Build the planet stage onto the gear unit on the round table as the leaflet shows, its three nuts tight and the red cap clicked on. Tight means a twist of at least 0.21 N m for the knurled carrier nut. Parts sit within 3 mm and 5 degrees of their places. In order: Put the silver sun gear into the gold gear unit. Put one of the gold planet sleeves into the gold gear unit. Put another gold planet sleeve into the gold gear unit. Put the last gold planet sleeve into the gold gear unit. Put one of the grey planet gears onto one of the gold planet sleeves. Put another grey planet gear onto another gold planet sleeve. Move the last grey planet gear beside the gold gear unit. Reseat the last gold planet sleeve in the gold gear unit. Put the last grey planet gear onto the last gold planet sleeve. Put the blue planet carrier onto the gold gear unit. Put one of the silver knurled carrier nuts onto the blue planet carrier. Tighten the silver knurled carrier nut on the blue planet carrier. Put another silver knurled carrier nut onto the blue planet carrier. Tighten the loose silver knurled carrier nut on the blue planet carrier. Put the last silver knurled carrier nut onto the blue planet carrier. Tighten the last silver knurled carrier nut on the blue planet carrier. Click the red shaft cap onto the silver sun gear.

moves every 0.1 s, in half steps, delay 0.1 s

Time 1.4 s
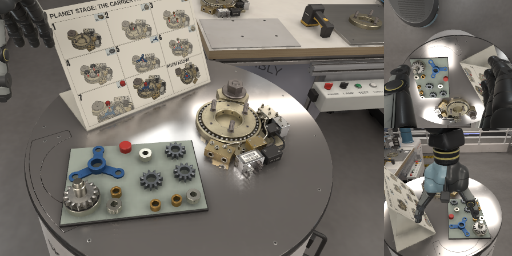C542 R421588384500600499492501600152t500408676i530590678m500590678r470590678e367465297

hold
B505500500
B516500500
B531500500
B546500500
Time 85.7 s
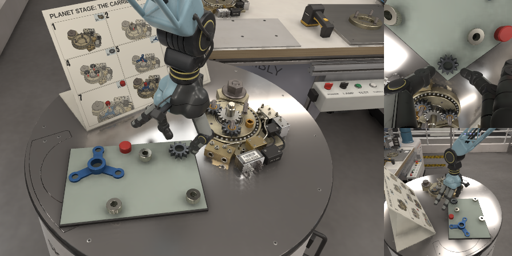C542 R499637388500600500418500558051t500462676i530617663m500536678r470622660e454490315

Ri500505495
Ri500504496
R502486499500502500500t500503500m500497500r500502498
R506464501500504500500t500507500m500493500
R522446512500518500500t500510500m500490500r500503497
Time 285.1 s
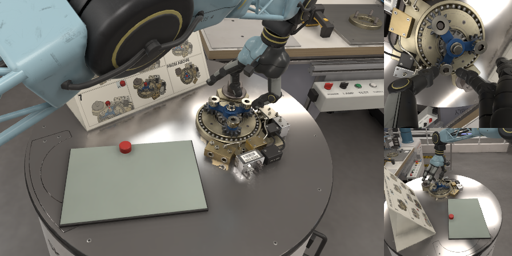C542 R542630425486599509418483554033t500470675i530605672m500527677r470607670e482535330

R498500501499410498500i500512491r500510492
R497502502497408499500i500508494r500507494
R499508503497408499500e505562525
R498514501497412499500e513564515
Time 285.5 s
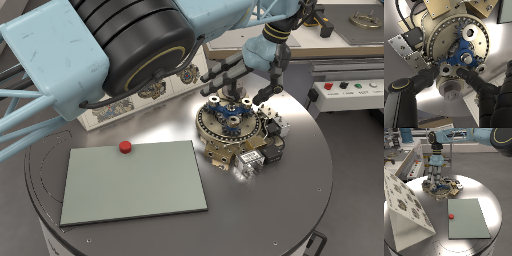C542 R542630425483599499402483493034t500470675i530620661m500528678r470620661e483545335

R502512499500444500500t500500501e510540508
R500506500500478500500e502518503
Ri500500499m500502500
Rm500503500
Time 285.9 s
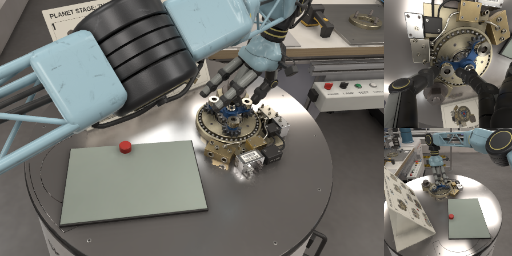C542 R542632425484598492413483453033t500470676i530622659m500526678r470622659e484553337

Rt500503500i500503497m500500501r500503498
R499500498499504498500t500506500m500497501
R499500498499508498500
R499500498500512500500t500504499m500497499r500499500
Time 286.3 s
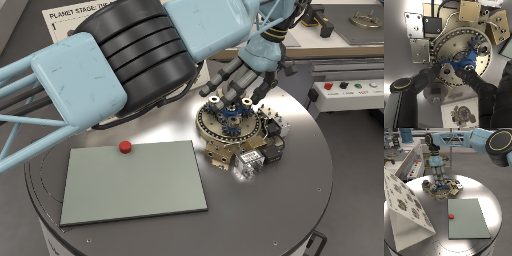C542 R542632425485598492413483454030t500472676i530620661m500525678r470625657e484553337

R499500498500520500500t500509496i500501499m500488495r500496503
R498500497500546500500t500511496i500496504m500486495r500493506e499472488
R498498497501576502500t500513495i500492506m500485494r500492506e491446487
R499496496503592501500t500517494i500492506m500479492r500492506e490434485
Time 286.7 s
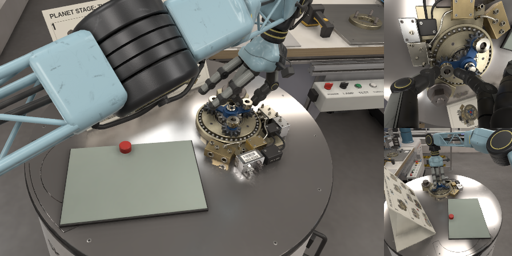C542 R542632425484599494406483470025t500473676i530619662m500521677r470621659e484551336

R499498496503594501500t500519493i500492506m500477490r500492506
R499498496501592502500i500492505r500492505
R499498496501592502500i500494504r500492505
R498498497501592502500i500497502r500492505
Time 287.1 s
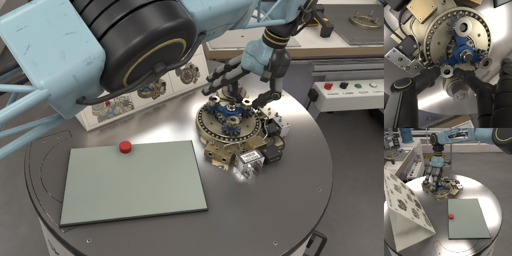C542 R543632425484599505407483532024t500473676i530609669m500520677r470611667e483540332

R495496496503590501500i500496502r500492505
R496498498503590501500i500498501r500492505
R496498498501592502500i500498501r500492504
R496498498501592502500i500497501r500494503
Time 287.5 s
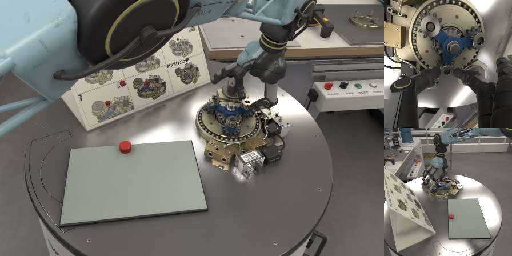C542 R543633424490599514444483581024t500474675i530604673m500521677r470602673e480529328

R494498499500592500500
R494496499502590499500
R494498499502588499500i500495502m500476489r500498501
R496498498503576501500
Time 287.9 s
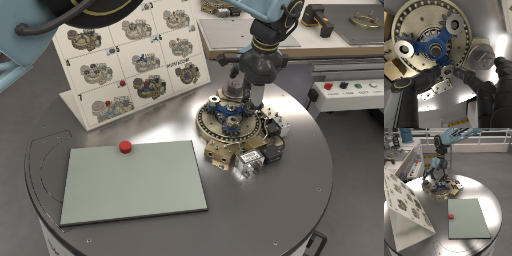C542 R543633424501599517504483598024t500474675i530600674m500521677r470596676e473520330

R497496499500544500500i500495502m500475489r500499500
R499496498500516500500
hold
hold
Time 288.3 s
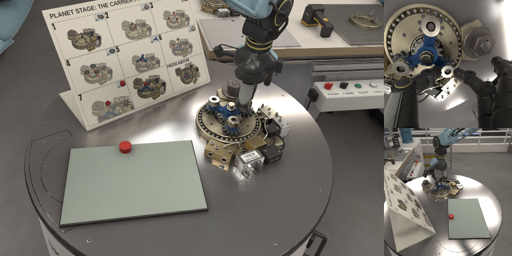C542 R543633424507599516538483591024t500475675i530595676m500522677r470594676e467517334

Rt500511496m500484494
R497494499500498500500t500502499m500497499
R497492499500492500500t500499500m500501500
R498490501500480500500
R498488501500452500500t500499500
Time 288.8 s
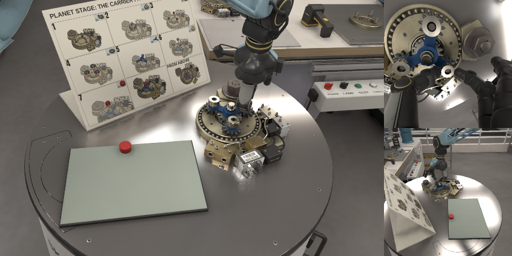C542 R543632424506598516536483592026t500474675i530595676m500523677r470594676e467516333

R499490503500426500500t500499500m500501500
R502494503500412500500t500498500m500502500
R501498502500410500500
R501500502500408500500
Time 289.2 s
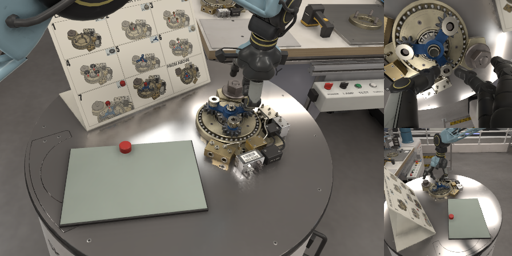C542 R542630425499598517492483598029t500472675i530595676m500524677r470595676e473520329

R503502501500408500500
R503502501498410501500t500500499
R501502502497410499500
R499500503499410498500
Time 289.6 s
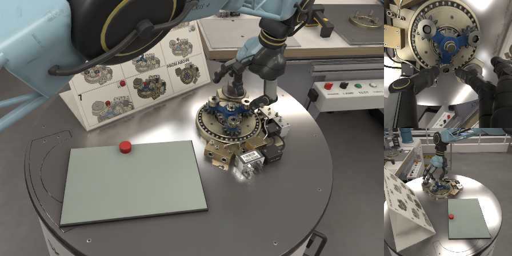C542 R542630425489598513434483573031t500471675i530595676m500525677r470595676e481530328

R498500501500410500500
R500500500498410501500
R499502503497408499500t500500501i500507497m500501500r500507497
R498506504499408498500i500515492m500502501r500515492e503554529
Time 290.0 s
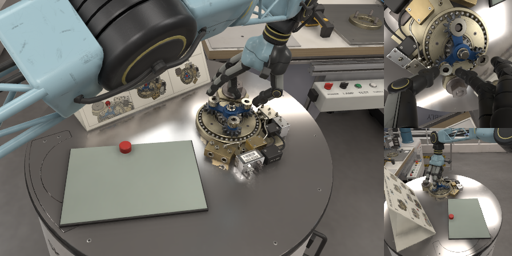C542 R542630425483598504403483519031t500471675i530595676m500525677r470595676e483541332

R498512501499406498500i500517491m500502501r500517491e511562519
R499514498497424499500i500516490r500516490e511556512
R500510500498458501500i500511492m500501500r500511492
hold
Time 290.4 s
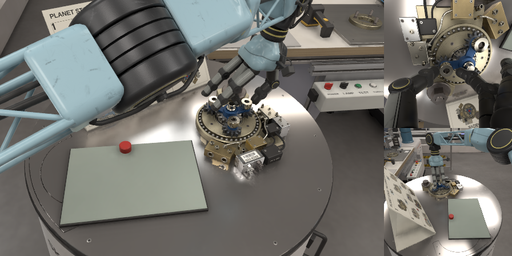C542 R542632425484598493411483459033t500470676i530612667m500526678r470612667e484552337

Rm500502500
Rm500503501
R500502500499502498500t500499500i500506495m500499501r500507495
R499502498501506497500i500506495m500497501
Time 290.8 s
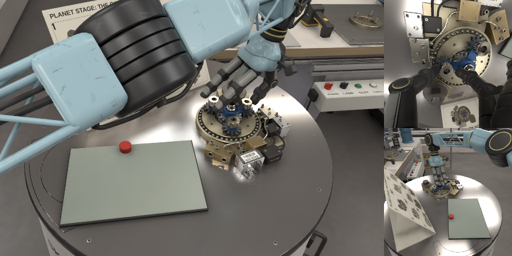C542 R542632425484598492413482454032t500470676i530619662m500525677r470618662e484554338

R501502497502510499500m500496500
R501498497500512500500t500507499i500501500m500493498r500499500
R502498499500528500500t500517495i500494505m500480492r500495504
R500500500500560500500t500525491i500493506m500468484r500493506e495466489
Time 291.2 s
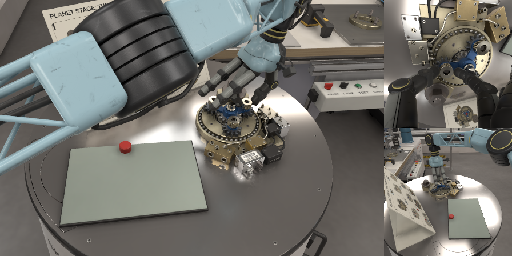C542 R542632424484598493410483459028t500470676i530624657m500521678r470624658e485553337

R501498497503584501500t500525490i500492506m500466483r500492506e490440485
R499496496503592501500t500523491i500492506m500468484r500492506
R499498496501592502500t500521492i500492506m500470486r500492506
R499498496501592502500i500492505m500472488r500492505
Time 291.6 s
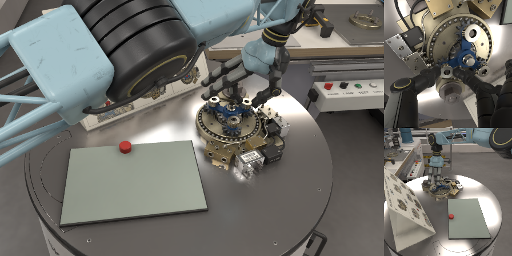C542 R542633425483599501402483508023t500474675i530615664m500519676r470615665e483544334

R499498496501590502500t500519493i500492505m500473488r500492505
R498498497502590499500i500492505r500492505
R499498498502590499500i500492505m500474489r500492505e477440487
R496498498503590501500i500492505r500492504
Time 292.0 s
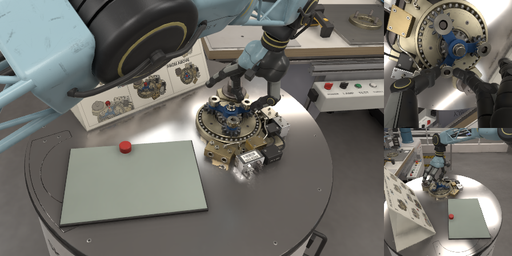C542 R543633424487599511426483565023t500474675i530606671m500520677r470606671e482534328

R497498499501590502500t500518494i500494503r500494503
R497498499501590502500m500475489r500495502
R496498501500590500500r500496502
R496498501502590499500i500498500
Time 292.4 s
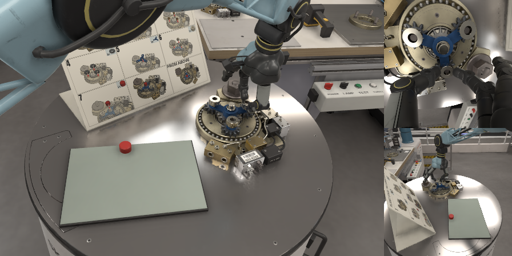C542 R543633424496599517480483596023t500474675i530597676m500520677r470597675e476524328

R497498502502588499500t500518494i500498501m500476490
R495500503503564501500
R500500500500496500500
hold
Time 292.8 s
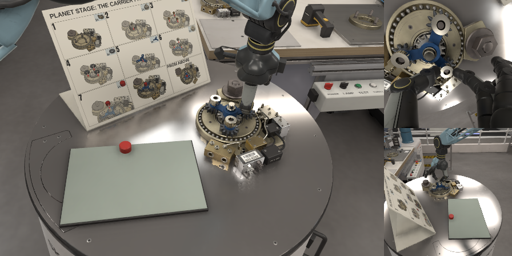C542 R543632423506598516535483592023t500473676i530596676m500520677r470595677e468517332

hold
hold
R501502502
R503502498500500500500t500517494i500499500m500478491
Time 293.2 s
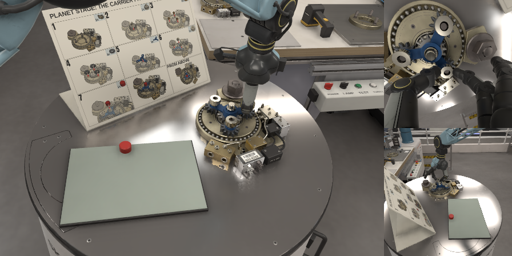C542 R543632423504599517524483596023t500473676i530595676m500520677r470595677e470518331

hold
Rt500510497m500486495
R503500501t500502499i500501500m500497499
R503498501500502500500t500499500m500501500
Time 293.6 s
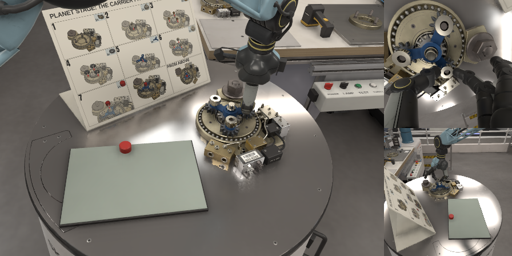C542 R543632423504598517524483595024t500473676i530594677m500520677r470595677e470518331

R501496502500508500500
R501488502500526500500t500499500
R498476501500554500500m500501500
R497470502500576500500t500498500m500502500
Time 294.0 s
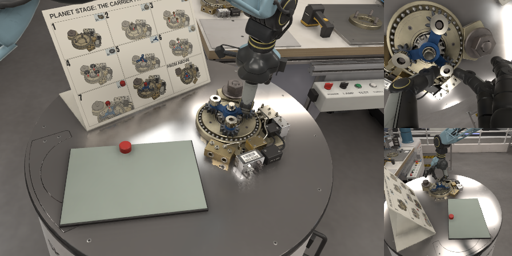C542 R543631423506599516536483592028t500471676i530595677m500521677r470594677e469517332

R497478502500586500500
R498492501500588500500t500499500i500514492m500504500r500515492
R500500500500588500500i500521487m500504501r500517491
R498500501500586500500i500521487m500504501r500517490
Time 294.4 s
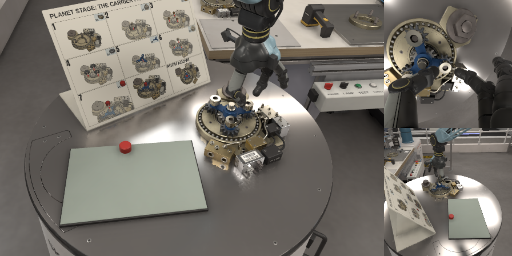C542 R543628423514599510582483554032t500469676i530602673m500525677r470602673e460513339

R498500501499586498500i500516489r500515489
R500504500499588498500i500510492r500513490
R501522502500590500500m500501500r500510492
R500542500500586500500i500503497
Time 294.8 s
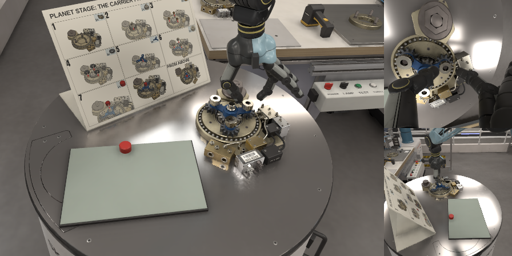C542 R543628423517598499598483496035t500469676i530622660m500527678r470621660e452516349

R500540500500558500500i500504496
Rr500501499
Rr500501499
Ri500503497
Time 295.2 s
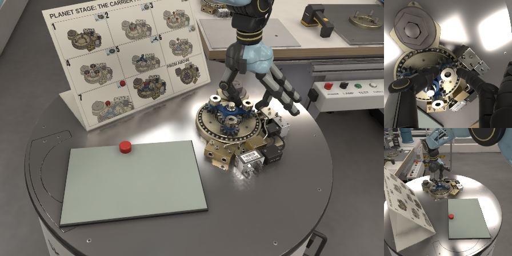C542 R543634423516598494591483463035t500469676i530621660m500528678r470624658e451524356

R500500500500500500500
hold
R500498500500502500500t500503500i500504496m500497500
R500500500500504500500t500505500m500495500
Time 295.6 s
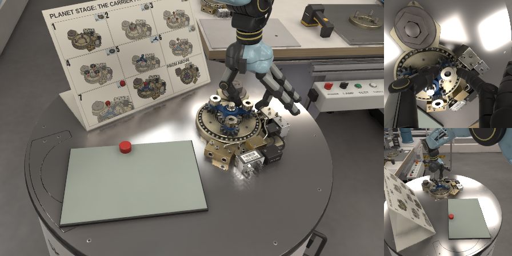C542 R543634423516598494591483463035t500469676i530620661m500528678r470624657e451524356

R500502500500506500500t500505500m500495500
R499500498500506500500t500502500m500495500
R499498498500506500500m500498500
R500500500500506500500t500510497i500503497m500486495r500497502
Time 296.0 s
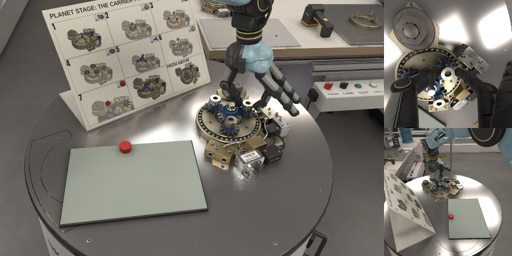C542 R543634423516598493590483459028t500473676i530620661m500524679r470624657e451524356

R500500500500512500500t500520492i500499500m500471487r500493506
R498500501500522500500t500528488i500496503m500460479r500493506
R499498503500530500500i500494504r500492506
R498498504500532500500t500522491i500495504m500467484r500492506
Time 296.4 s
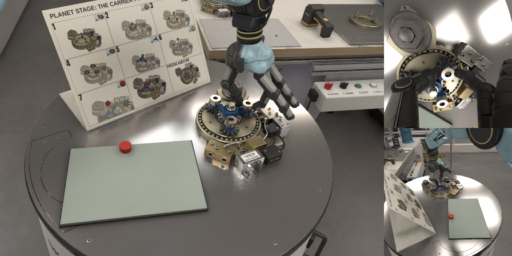C542 R543634423515598491585483449023t500476675i530613666m500522678r470618662e450526357

R498498504500534500500t500520492i500497502m500467485r500492506
R496498505500534500500t500522491m500463482r500492505
R496498505500530500500t500524490m500459479r500492505
R496498508500522500500i500502499r500492505
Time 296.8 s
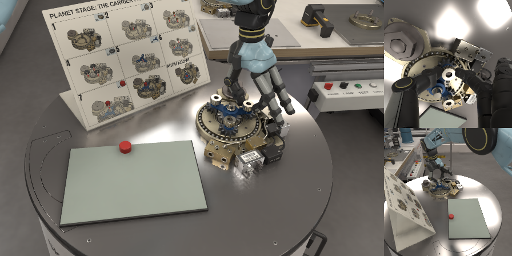C542 R544634423513598488571482432022t500477675i530606672m500523678r470608670e451530360

R493498504500516500500m500460479r500492505
R492498503500514500500t500521491m500461480r500493504
R491498501500512500500t500520492m500462481r500496502
R491498501500512500500t500519493m500463482
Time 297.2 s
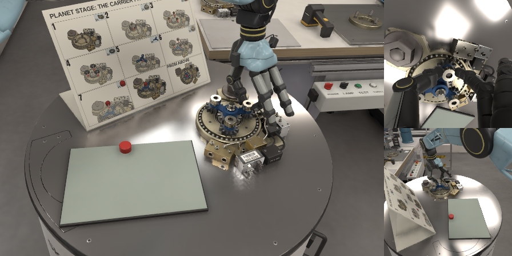C542 R544634424512598486563482424021t500479674i530608670m500523678r470599675e451532361

R489498502501512502500t500518493m500464482r500499500
R489498502501514502500t500517493r500499500
R499498498500500500500m500465483r500498501
Rr500497501
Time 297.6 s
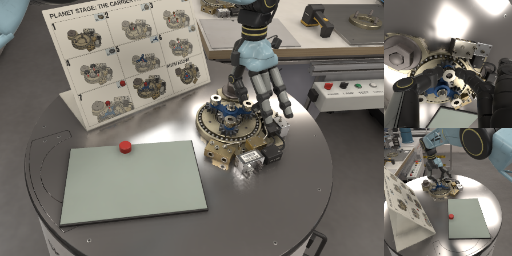C542 R544634424510598486557483420021t500479674i530608670m500523678r470597675e452534361

hold
hold
hold
R492498503500492500500
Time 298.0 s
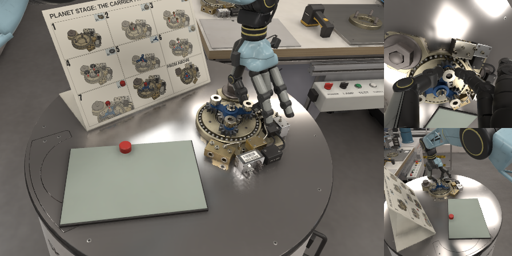C542 R544634424511598486560482422021t500479674i530608670m500523678r470594676e452534361

R492498506500482500500t500516494
R490498507500478500500t500515494
R492498506500480500500m500466484
R494498502500486500500
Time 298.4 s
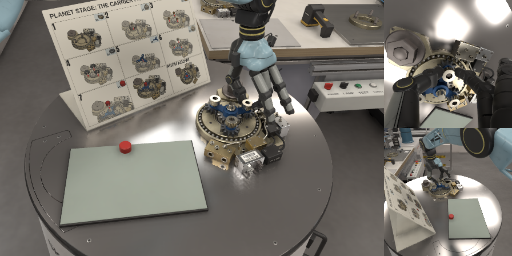C542 R544634425513598488568482429021t500479674i530608670m500523678r470594676e451532361

hold
hold
R496496498t500511496m500473489
Rt500504499m500490497
R496492498t500499500m500501500
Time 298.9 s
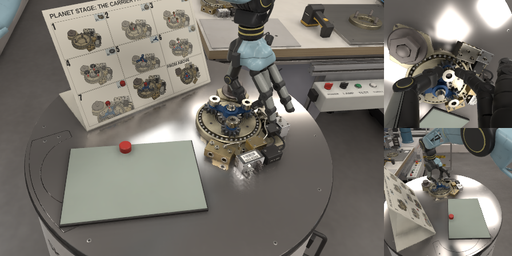C542 R543634426513598488571483432021t500478675i530608670m500523678r470594676e451531360

R496486498
R492466496
R484448491t500499499m500499499
R456452477501500502500t500497500m500502500
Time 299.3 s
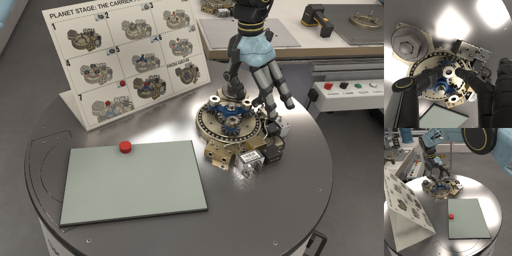C542 R542629425513598488571482432024t500477675i530608670m500525679r470594676e450529360

R426472461503502505500t500493501i500508494m500506500r500515492
R402484450503502505500t500493501i500512491m500505500r500517491
R390488444503502505500t500494501i500512490r500517490
R381494441504500507500i500509493r500516489
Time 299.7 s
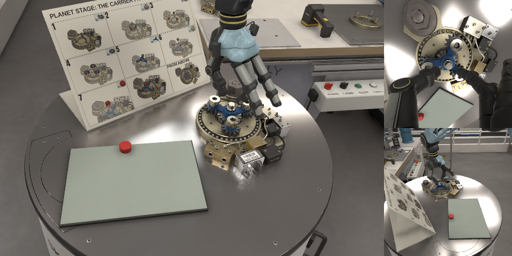C542 R527624417511599491571486431035t500471675i530617664m500529678r470608669e440513355

R378498440506502508500i500505496r500513490
R379502439504502507500r500510492
R381506441503502508500i500504496
R378510440503500508500t500499500
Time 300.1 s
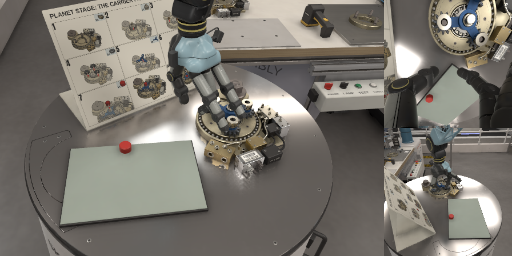C542 R502624405507600495571491430037t500469676i530623659m500530678r470623658e426494345

R379512439504500509500i500502498
R381516441504502507500
R384524443504502507500
R403536452504502507500
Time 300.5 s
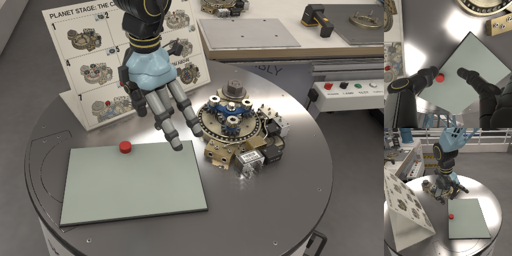C542 R478627393503600498570497429038t500468676i530625657m500530678r470624657e415481334

R434546467
R468540481
R488522493
hold
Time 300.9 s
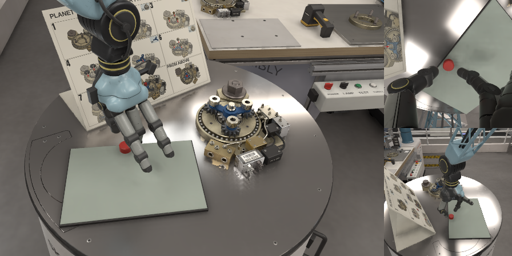C542 R465635387501600500570499429038t500468676i530625657m500530678r470624657e412478330

R500498500
R500500500
hold
hold
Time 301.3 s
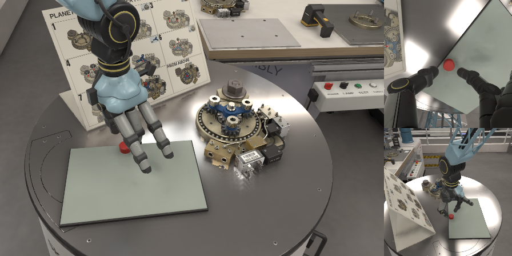C542 R465635387501600500570500429038t500468676i530625657m500530678r470624657e412479331

R502502499
hold
hold
hold
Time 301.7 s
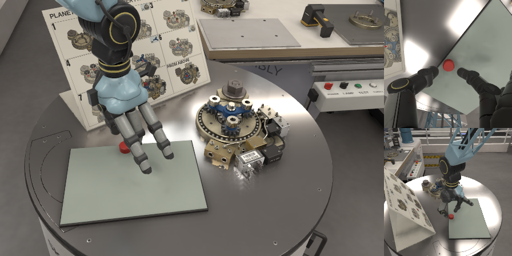C542 R465635387500600500570500429038t500468676i530625657m500530678r470624657e412479331

hold
R503510498
R505522497501498502500
R503528498
R502526499
R499520498
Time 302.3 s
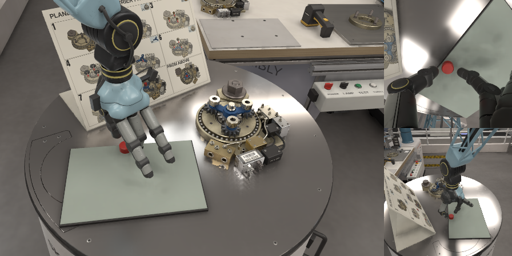C542 R466639387500600500571500429038t500468676i530625657m500530678r470624657e414480332

R499512498
R502506499
hold
R500500500
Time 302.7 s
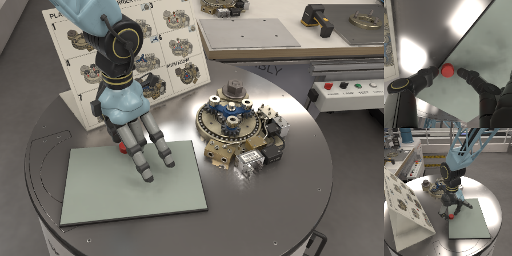C542 R466642387500600500571500429038t500468676i530625657m500530678r470624657e416482334

hold
Rt500501500m500498500
Rt500505500m500494500
Rt500508500m500491500
Rt500510500m500494500
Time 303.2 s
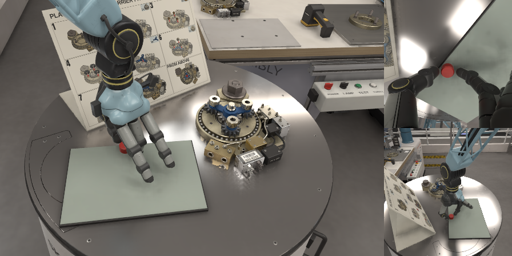C542 R466642387500600500571500429032t500471676i530625657m500526678r470624657e416482334

Rt500504500m500494499
Rt500503499i500499501m500491497
Rt500513495i500494505m500475490r500495504
Rt500523490i500493506m500463482r500493506
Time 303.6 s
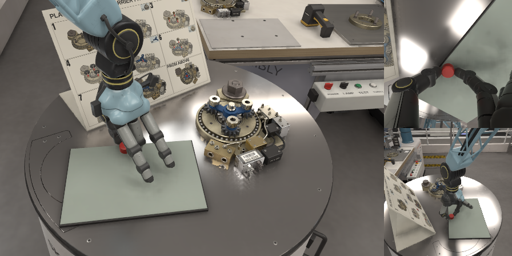C542 R466642387500600500571500429024t500474676i530624657m500522678r470624658e416482334

R500496500t500525488i500492506m500462480r500492506
R500476500t500526489i500492506m500462481r500492506
R506450501i500492506r500492506
R528430513500502500500i500492505m500461480r500492505
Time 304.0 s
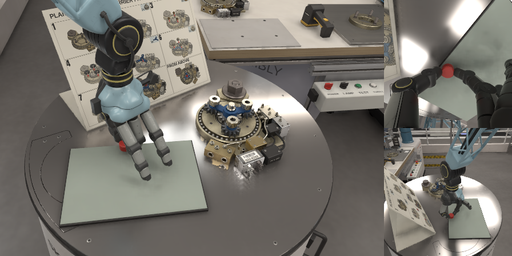C542 R466639387500600500571501429021t500476675i530615665m500521678r470614665e415481333

R556424525498504501500i500492505r500492505
R584436540498506501500i500492505r500492505
R598454545498508501500i500492505r500492505
R607470548500508500500i500492505r500492505
